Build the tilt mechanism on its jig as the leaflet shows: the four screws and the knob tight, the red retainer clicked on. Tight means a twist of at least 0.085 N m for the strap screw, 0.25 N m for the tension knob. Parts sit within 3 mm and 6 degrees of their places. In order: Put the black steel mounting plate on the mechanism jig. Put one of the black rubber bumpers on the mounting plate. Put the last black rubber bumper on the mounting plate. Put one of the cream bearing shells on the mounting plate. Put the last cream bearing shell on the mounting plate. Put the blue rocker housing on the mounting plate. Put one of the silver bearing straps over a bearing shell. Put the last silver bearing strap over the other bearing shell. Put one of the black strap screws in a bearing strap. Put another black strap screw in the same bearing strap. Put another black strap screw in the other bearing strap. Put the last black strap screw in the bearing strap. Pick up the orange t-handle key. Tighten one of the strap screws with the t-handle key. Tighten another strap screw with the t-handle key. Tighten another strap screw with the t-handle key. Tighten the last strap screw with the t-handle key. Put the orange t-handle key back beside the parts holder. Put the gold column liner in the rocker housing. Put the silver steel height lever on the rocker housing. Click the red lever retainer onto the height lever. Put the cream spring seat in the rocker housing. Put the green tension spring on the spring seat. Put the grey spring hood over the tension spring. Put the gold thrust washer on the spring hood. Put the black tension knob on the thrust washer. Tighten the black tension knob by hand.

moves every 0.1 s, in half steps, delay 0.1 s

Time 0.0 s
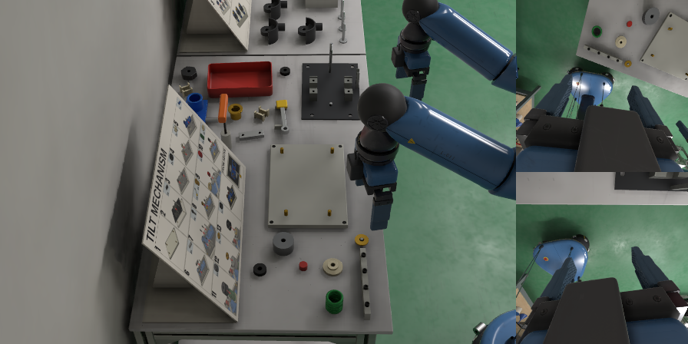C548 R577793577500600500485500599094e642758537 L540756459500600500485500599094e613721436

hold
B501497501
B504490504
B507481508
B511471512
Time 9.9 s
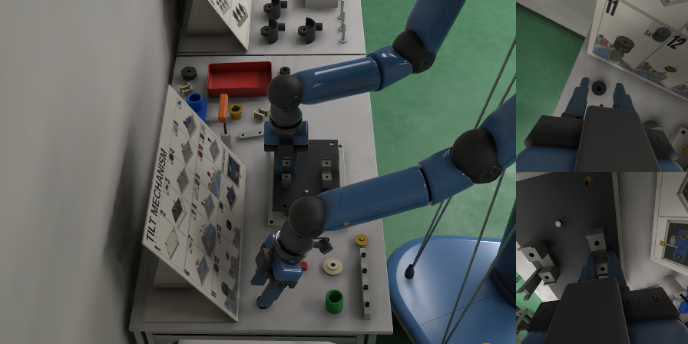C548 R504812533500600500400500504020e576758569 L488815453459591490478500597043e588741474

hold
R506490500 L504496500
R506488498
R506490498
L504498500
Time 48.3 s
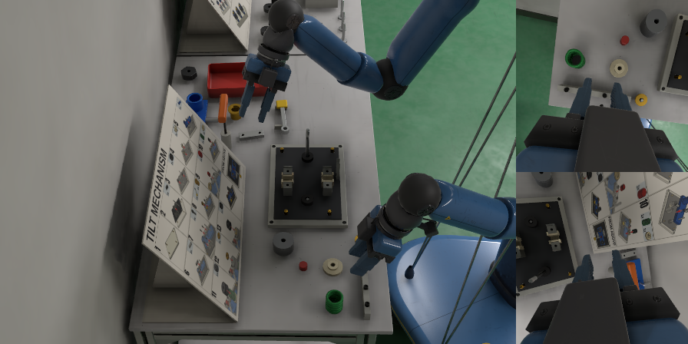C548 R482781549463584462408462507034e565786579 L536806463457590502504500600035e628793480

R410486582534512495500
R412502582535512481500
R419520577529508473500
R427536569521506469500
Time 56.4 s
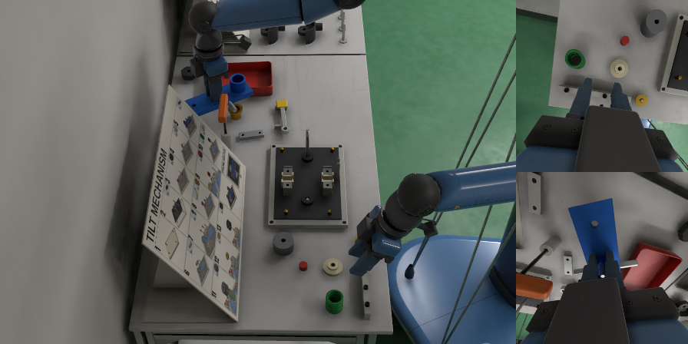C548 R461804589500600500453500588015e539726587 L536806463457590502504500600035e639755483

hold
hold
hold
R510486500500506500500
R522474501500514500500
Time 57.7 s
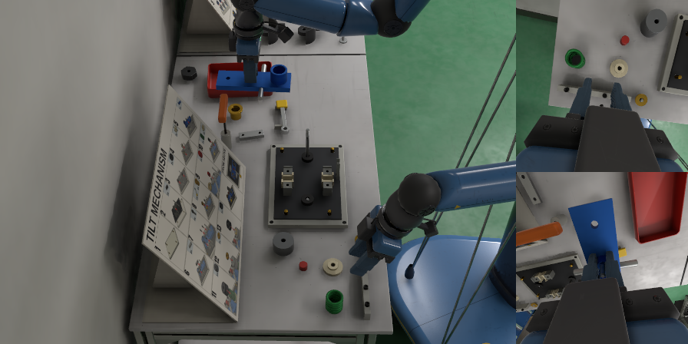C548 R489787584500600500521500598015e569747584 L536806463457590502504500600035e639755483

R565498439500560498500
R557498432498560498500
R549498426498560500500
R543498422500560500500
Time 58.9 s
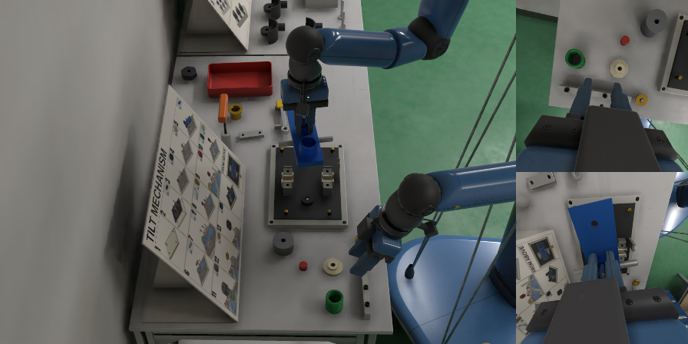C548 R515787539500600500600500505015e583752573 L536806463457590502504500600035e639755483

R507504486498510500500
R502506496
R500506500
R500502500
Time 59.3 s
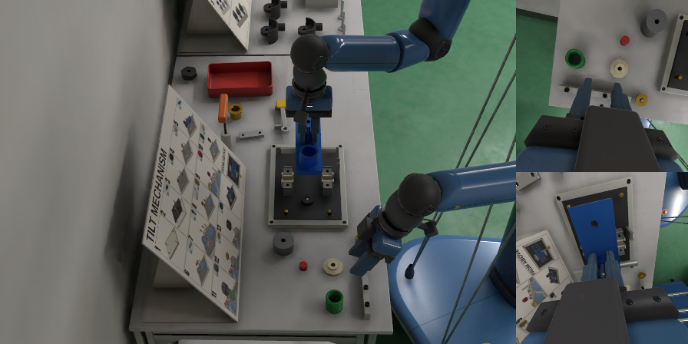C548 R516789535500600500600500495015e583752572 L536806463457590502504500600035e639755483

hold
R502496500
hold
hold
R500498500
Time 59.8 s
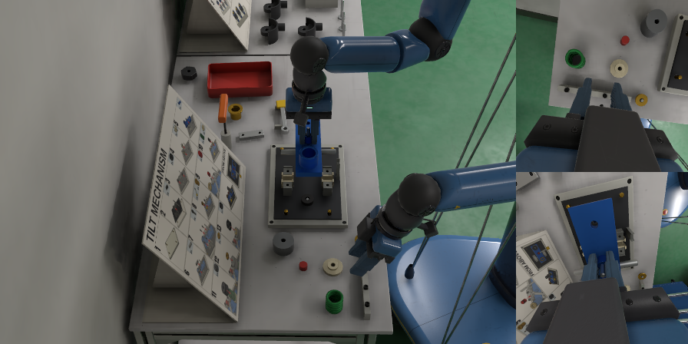C548 R516789535500600500600500496015e584752572 L536806463457590502504500600035e639755483

R500500500498502502500
R500504500
R502506502
R502510502
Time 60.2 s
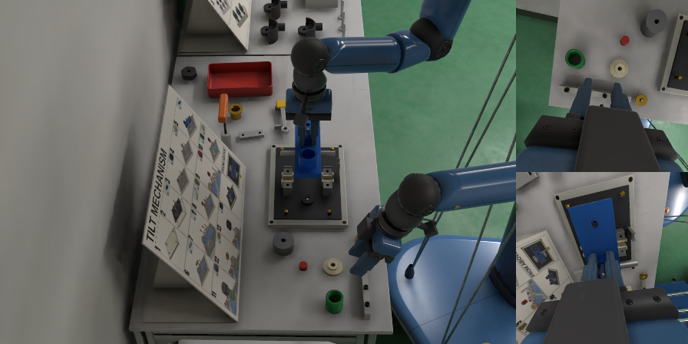C548 R516791535499600499600501495015e584752573 L536806463457590502504500600035e639755483

R502516500
R500524500
R500532500
R500540500
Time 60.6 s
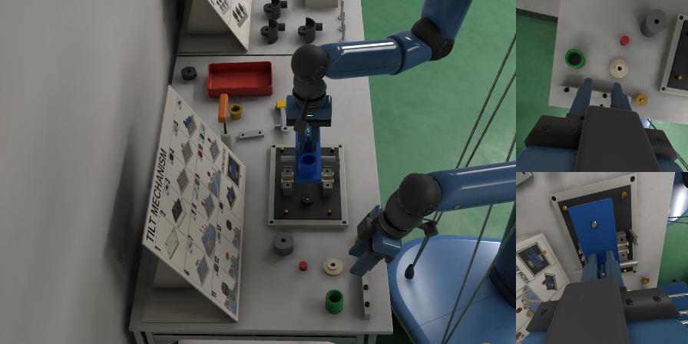C548 R516797535500600499600500495015e585752573 L536806463457590502504500600035e639755483

R502544500
R502534500
R502522500
R502512500
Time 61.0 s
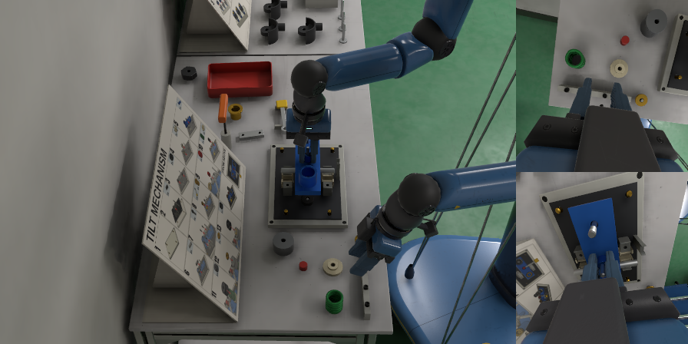C548 R516805535499600499600501495015e586753574 L536806463457590502504500600035e639755483

R502506500
R500502500
hold
hold
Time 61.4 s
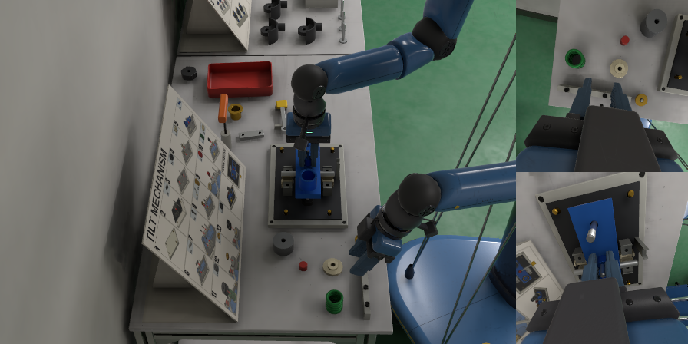C548 R516808535499600499600501495015e586753574 L536806463457590502504500600035e639755483

hold
R500498500
R500500500
R500504500
R502506500
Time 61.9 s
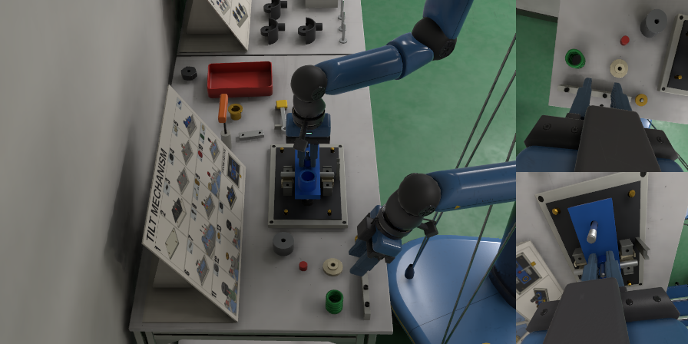C548 R516809535499600499600501495015e586753574 L536806463457590502504500600035e639755483

R502506500
R502506500
hold
hold
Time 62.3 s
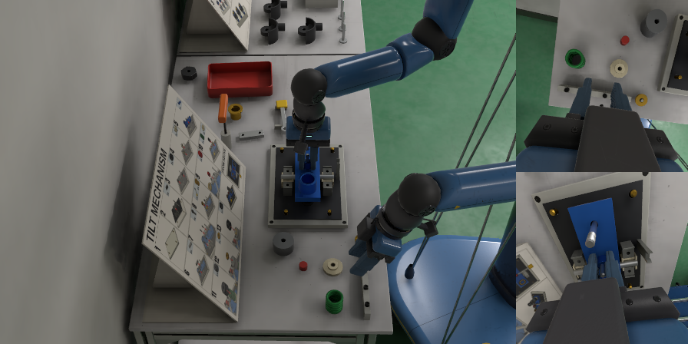C548 R516811535499600499600501495015e586753574 L536806463457590502504500600035e639755483

hold
R500502500
R500508500
R500508500
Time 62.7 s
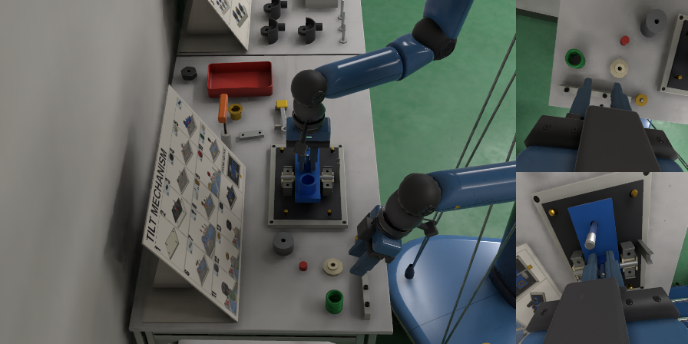C548 R516812535499600499600501495015e586753574 L536806463457590502504500600035e639755483

R500506500500500500514
R502502498500500500508
hold
hold
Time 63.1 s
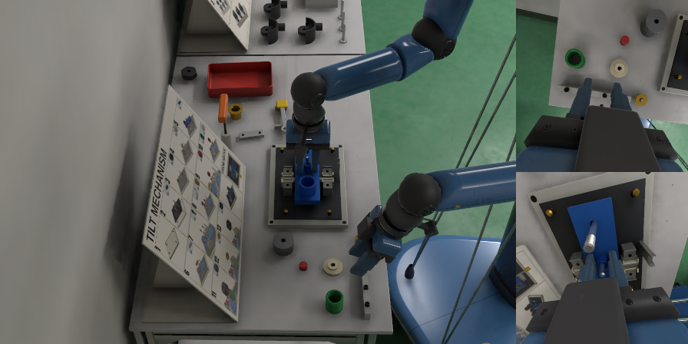C548 R516813534499600499600501495025e586753574 L536806463457590502504500600035e639755483

hold
R500500502
R500498502
R500482500
R500460500
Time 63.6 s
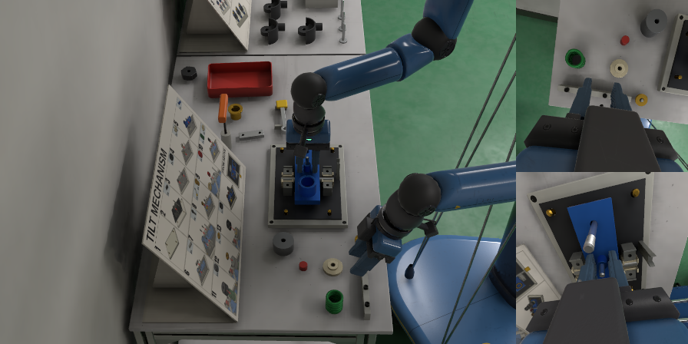C548 R516812535500600499600500495023e586753574 L536806463457590502504500600035e639755483

R500440502
R496432504502494500511
R482450509504476500500
R465476517506456498500
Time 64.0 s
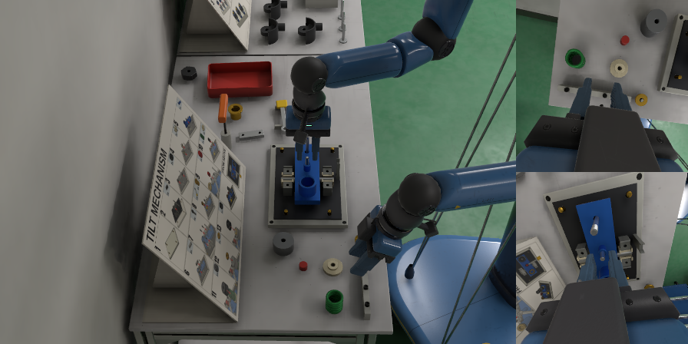C548 R515799535499600500600501499024e584752573 L536806463457590502504500600035e639755483

R447494532508436500500
R432500545510420502500
R430500557510414504500
R433498565508412506500
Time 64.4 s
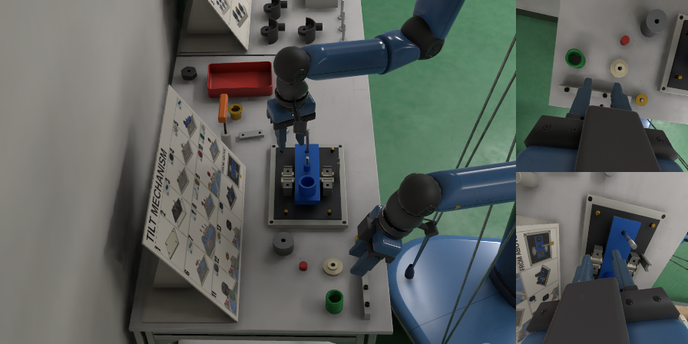C548 R504798542498600505591500542034e578750572 L536806463457590502504500600035e639755483

R441498574508412508500
R447502578508414510500
R457520580506414510500
R467538579504414510500
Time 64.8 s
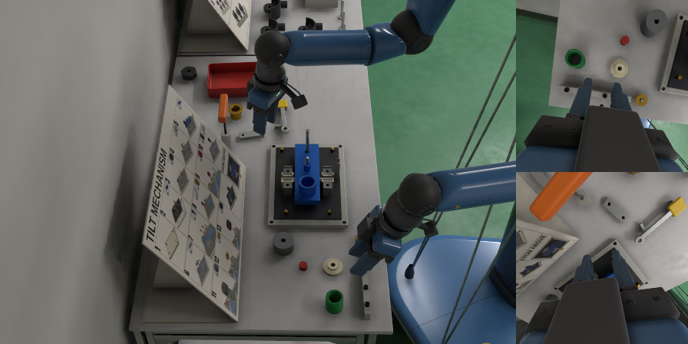C548 R490798557488599505545501589034e574749576 L536806463457590502504500600035e639755483

R477560565502426508500
R486572547502444508500
R495560526500468506500
R500540510500486502500
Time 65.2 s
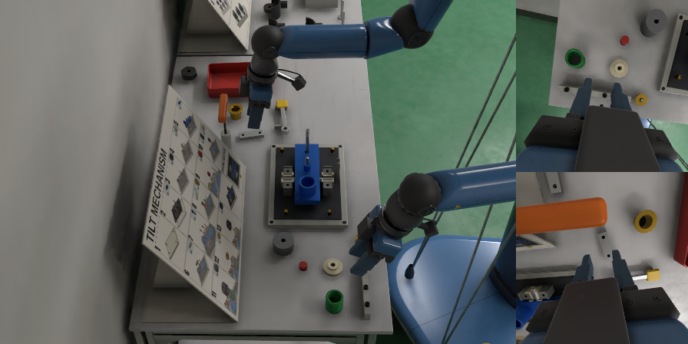C548 R485812573481598498488500599034e576750582 L536806463457590502504500600035e639755483

R500520502
hold
hold
hold
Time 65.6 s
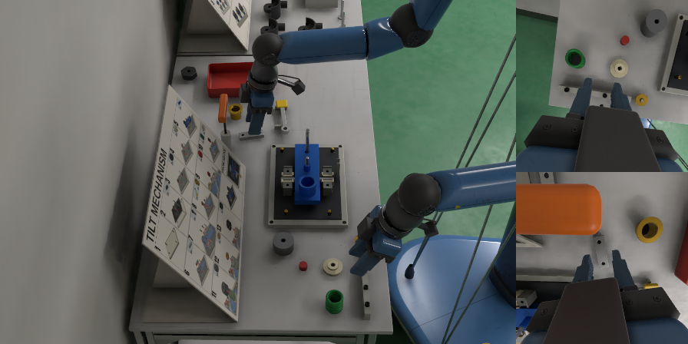C548 R484816573480598497485500599034e575750582 L536806463457590502504500600035e639755483

hold
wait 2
R500502500
hold
hold
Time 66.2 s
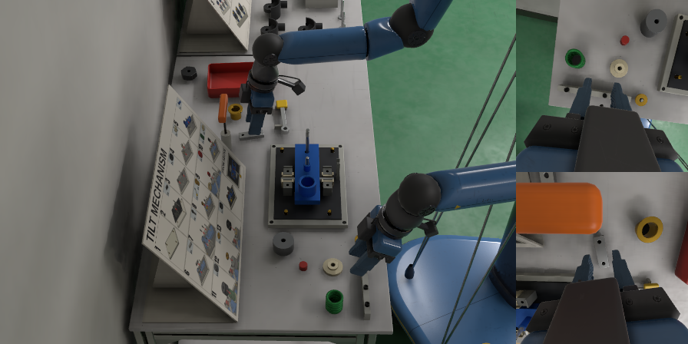C548 R484816573480598497485500599034e575750582 L536806463457590502504500600035e639755483

hold
R500506500
R500514498
R500516498
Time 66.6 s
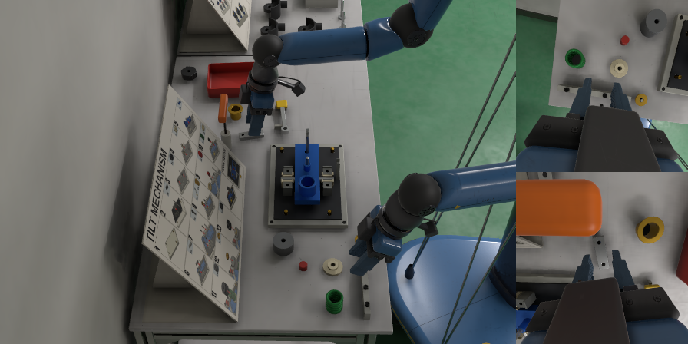C548 R484818573480598497485500599034e575750582 L536806463457590502504500600035e639755483

R500516500
R500514500
R500510500500500500475
R500504500
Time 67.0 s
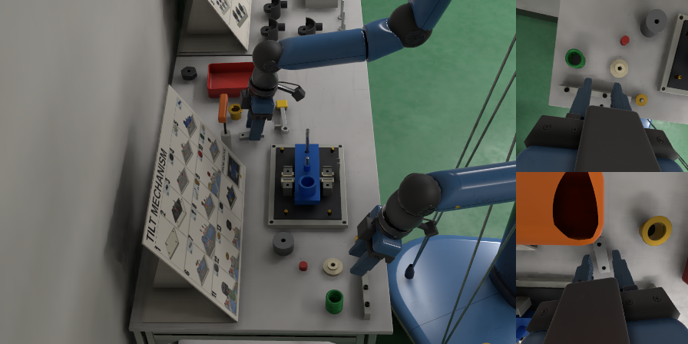C548 R484821573480598497485500599034e574750582 L536806463457590502504500600035e639755483

hold
hold
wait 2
R500498500
R500484498
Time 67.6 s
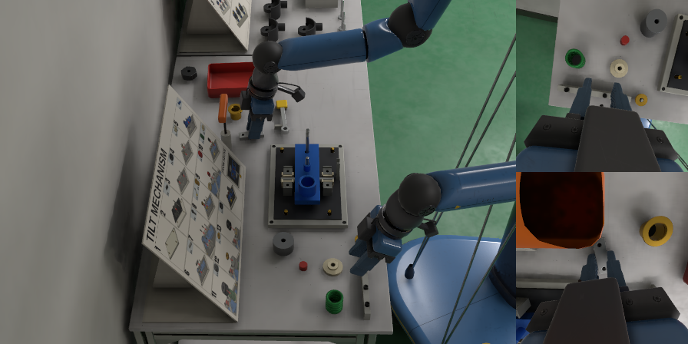C548 R484821573480598497485500599019e574750582 L536806463457590502504500600035e639755483

R502464494500504500500
R509440480500518500500
R518422463500534500500
R531414437500554500500
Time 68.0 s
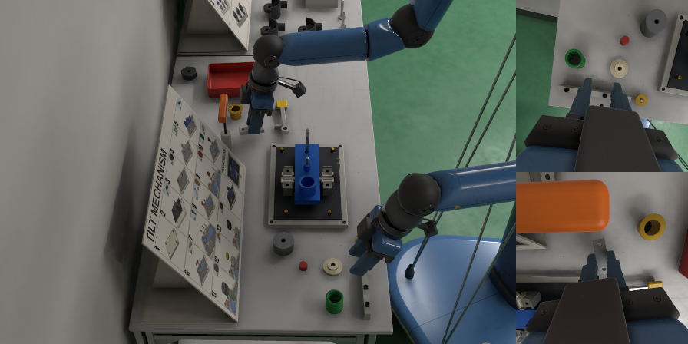C548 R485811570480598499495500600019e577751581 L536806463457590502504500600035e639755483

R543418420500572500500
R554440414500580500500
R560464412500580498500
R566484417498582498500
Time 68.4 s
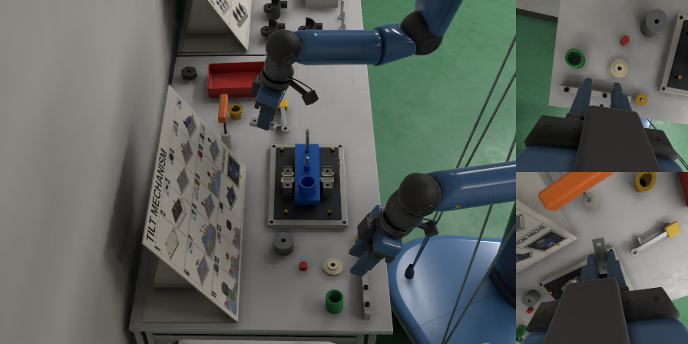C548 R496796553482598510547500588019e580751574 L536806463457590502504500600035e639755483

R571496423498582500500
R579500429500582500500
R583502435500580500500
R580510443498576500500
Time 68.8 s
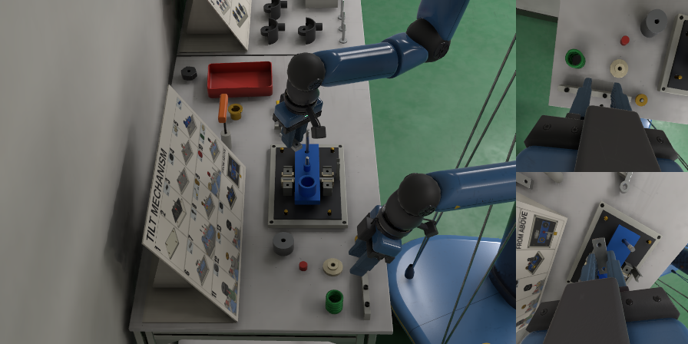C548 R512795536490598518590501544019e583751569 L536806463457590502504500600035e639755483

R574524453498570498500
R555544468500552498500
R535558481500532500500
R514552493498516500500
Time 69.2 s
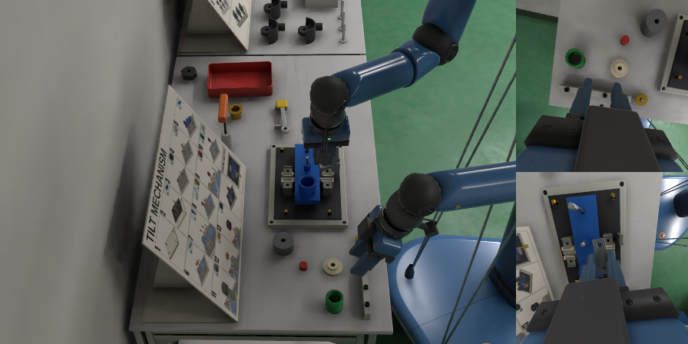C548 R525800528499598521600500502019e586752567 L537806463457590502504500600035e639755483

R504534498
R500518500
R500508500
hold
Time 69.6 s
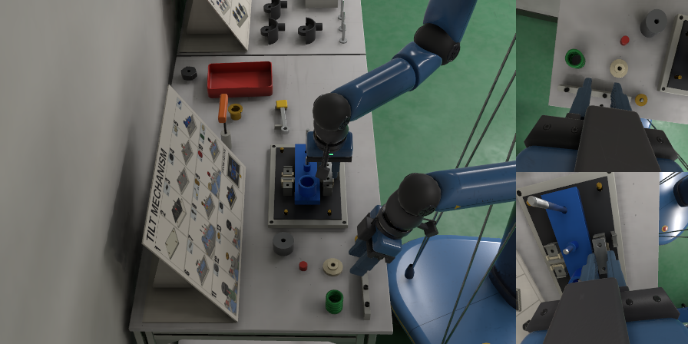C548 R527809527501598520600500495019e587752568 L536806463457590502504500600035e639755483

hold
R502500498496498490500
R504502496491498482500
R502502498493500486500
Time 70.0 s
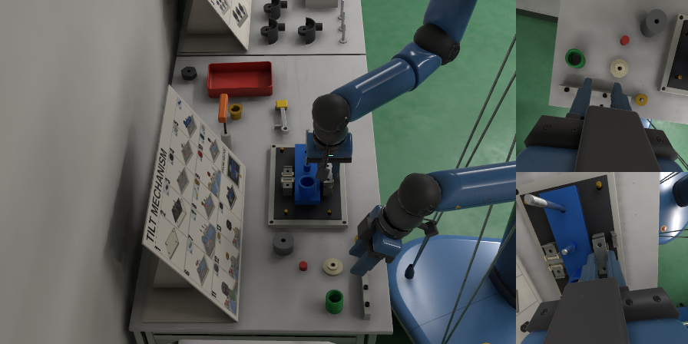C548 R527809527506598518600495496019e585751567 L537806463457590502504500600035e639755483

R500504500
R498504502500500498500
R498500504
R496498506
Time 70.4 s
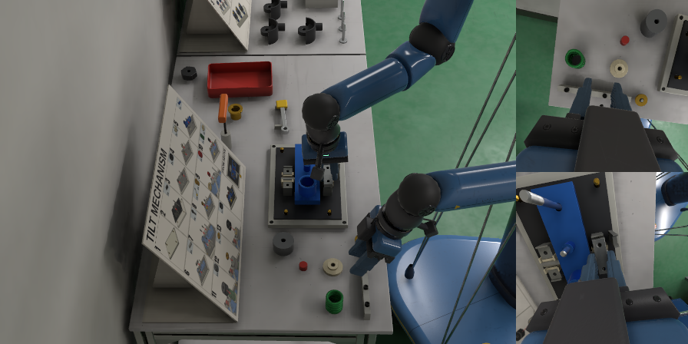C548 R527810527510598516599490496019e584751567 L536806463457590502504500600035e639755483

R496500506
R498502504504500506500
R500504502507500512500
R502504500509500514500
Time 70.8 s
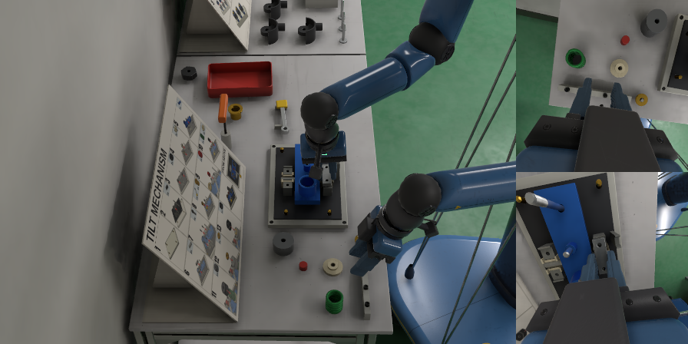C548 R526811527508598517600493496019e585751567 L536806463457590502504500600035e639755483

R504502498507500512500
R504504498504500506500
R502504500
hold
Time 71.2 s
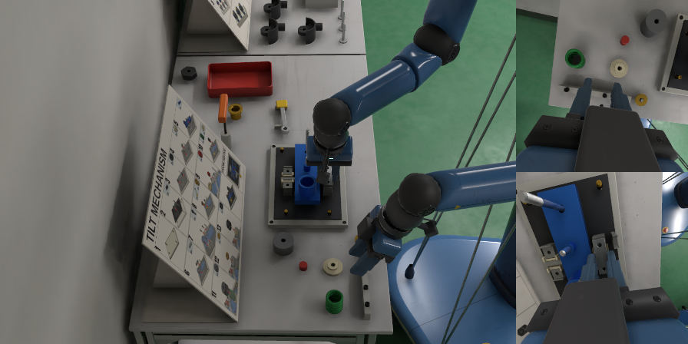C548 R527811527501598521600500496019e586752567 L536806463457590502504500600035e639755483

hold
R500504500502500500515
R500504500502500500508
hold
hold
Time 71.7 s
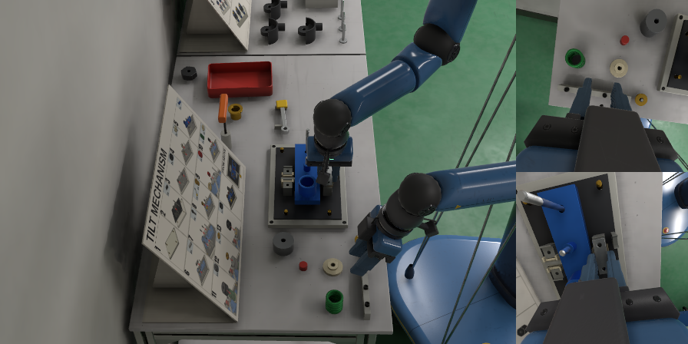C548 R527811527501598522600500496019e586752567 L537806463457590502504500600035e639755483

R500502500
hold
R500490500
R500472500
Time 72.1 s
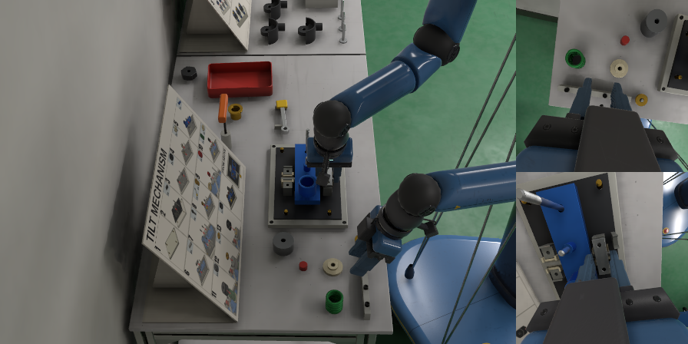C548 R527812527501598522600500496027e586752567 L536806463457590502504500600035e639755483

R500450502498490500540
R498428502496474498540
R494426502496456496540
R492442504496436496540
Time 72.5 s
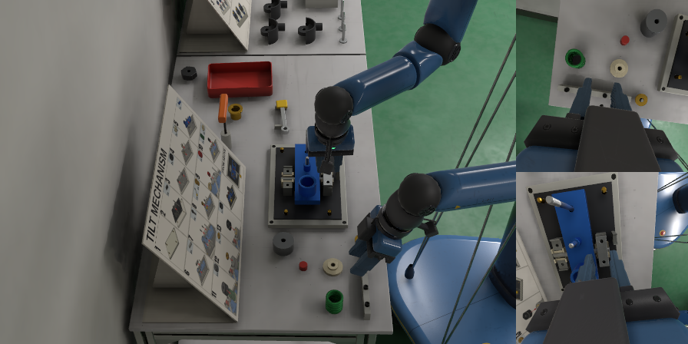C548 R526799527499598519600500510027e587752568 L536806463457590502504500600035e639755483

R490466506494422494540
R488486505494418492533
R484496507494418492500
R480500507496416492500
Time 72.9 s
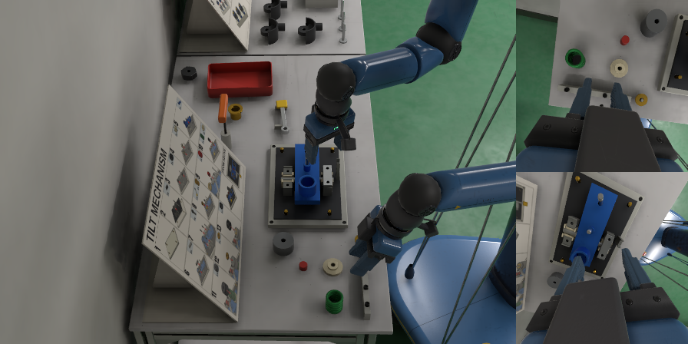C548 R524793528494599514582497557071e588752570 L536806463457590502504500600035e639755483

R476500509498416492500
R474500509500416490500
R472500511500416490500
R470500511502418492500
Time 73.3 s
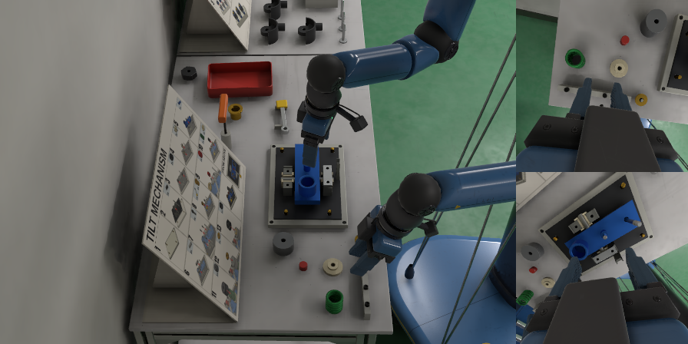C548 R518793530495600507523494597075e585752570 L536806463457590502504500600035e639755483

R469500513504418492500
R467498513506416492500
R467498513506416492500
R467498513506418494500
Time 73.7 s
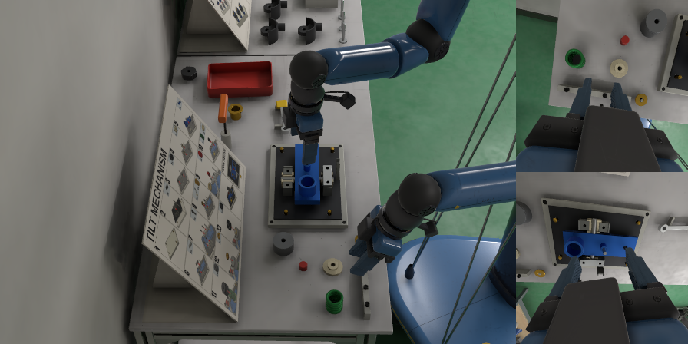C548 R512793532496600507467492594075e581751569 L536806463457590502504500600035e639755483

R467500513508418496500
R468500511510416496500
R468498511510416498500
R469498513510416500500
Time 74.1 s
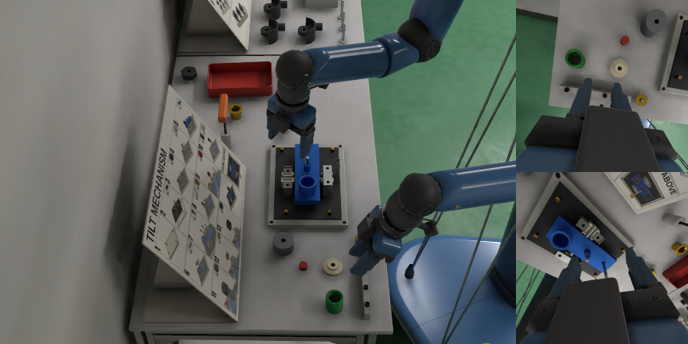C548 R505793535495599511417490555075e576749568 L536806463457590502504500600035e639755483

R467498513510416502500
R467500513508418502500
R469500513508418504500
R474500511508416506500
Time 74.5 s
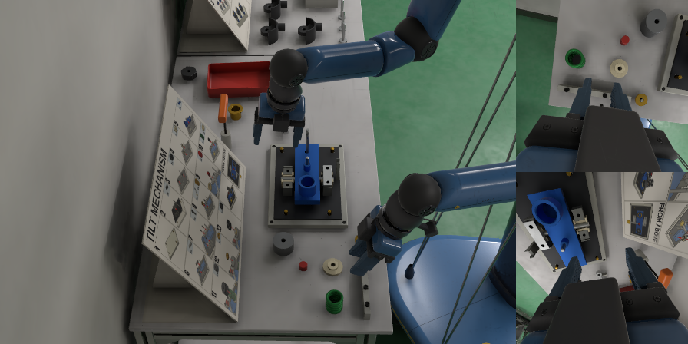C548 R496793538485598511402487486075e575749569 L536806463457590502504500600035e639755483

R476498509508416508500
R478498509506416508500
R482504507504418508500
R484510507504418510500
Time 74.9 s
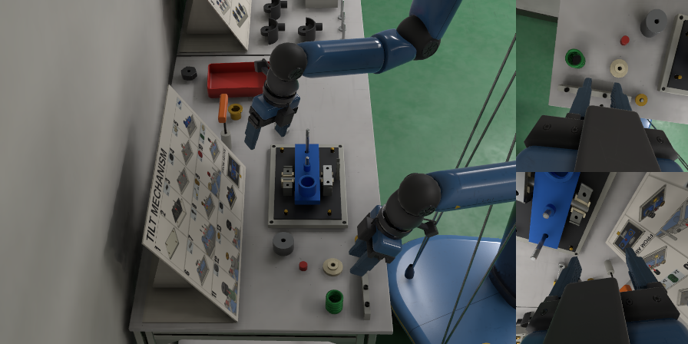C548 R491793540475597503432484429075e578750572 L536806463457590502504500600035e639755483

R486526505502418510500
R490550504500422508500
R492556504500436508500
R496544502500458506500
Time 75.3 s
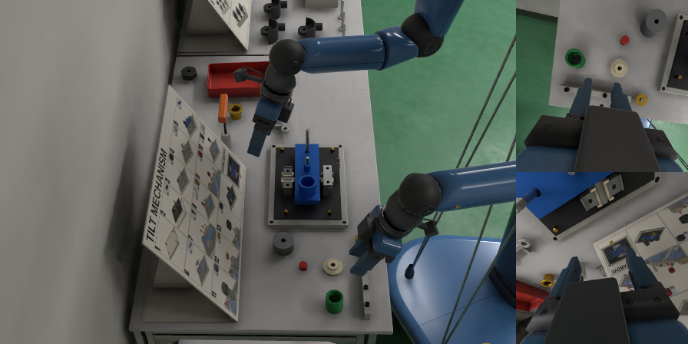C548 R488801541472595487485482403075e580751576 L536806463457590502504500600035e639755483

R498526500500476504500
R500510500
hold
hold
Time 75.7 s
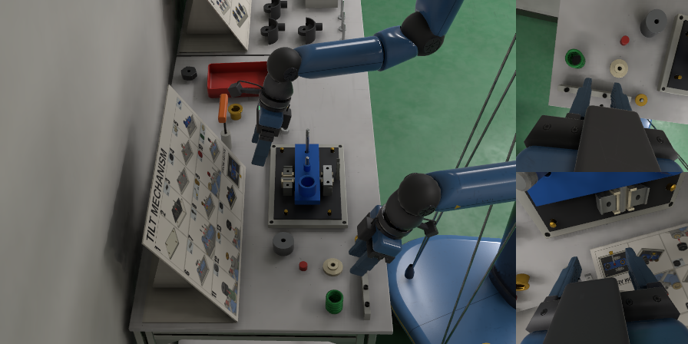C548 R488806541472594482501482402075e580751576 L536806463457590502504500600035e639755483

hold
L500498500
R500498500e500510500 Le498510500
Re500518500 Le498518500
Re498520500 Le498520500
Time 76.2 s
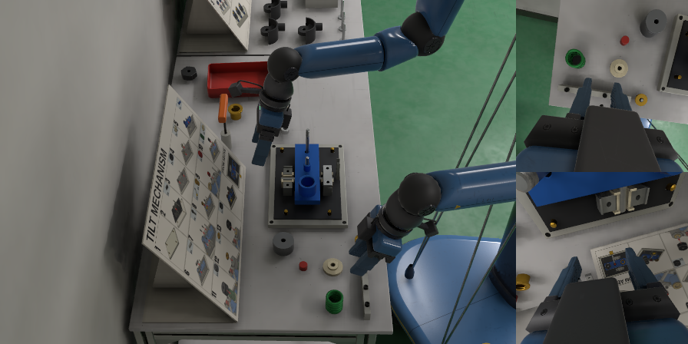C548 R488806541472594482500482402075e580754576 L536806463457590502504500600035e639757483

Re498522500 Le496522500
Re498526500 Le496526500
Re496530500 L500498500e494530498
R500498500e496534500 Le494534498
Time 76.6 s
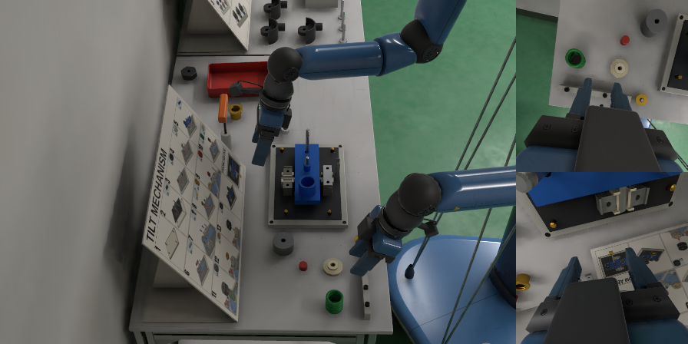C548 R488806541472594482500482402075e580759576 L536805463457590502504500600035e638763483

Re494536498 Le492538498
Re492538498 Le490538498
Re492538498 Le490538498
Re490536498 Le488538497
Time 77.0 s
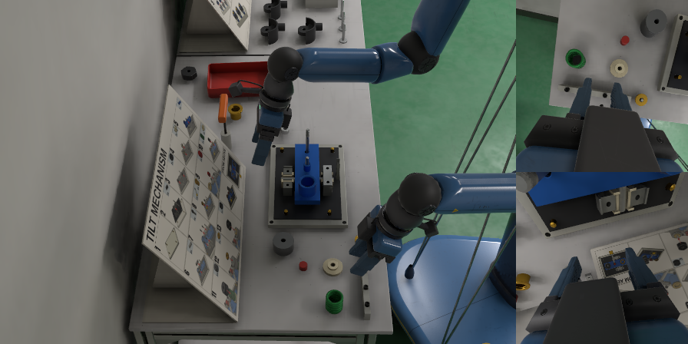C548 R488805541472594482500482402075e579767576 L536805463457590502504500600035e636771482

Re490536498 Le488538497
Re488536497 Le486538497
Re488536497 Le484538495
Re486536497 Le484538495
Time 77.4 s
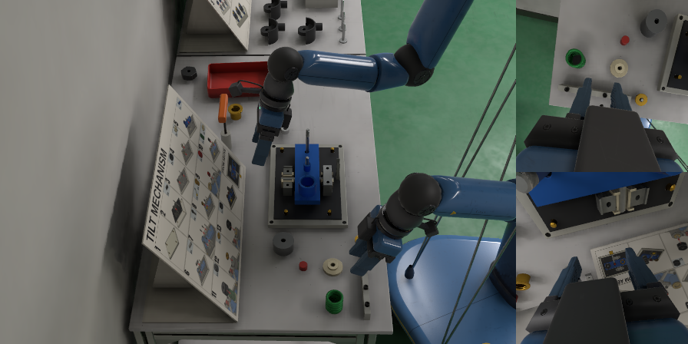C548 R488805541471594482500482402075e576776575 L536805463457590502504500600035e634780482

Re486536495 Le482538495
Re484536495 Le482538495
Re484534495 Le480538495
Re486530495 Le482532495
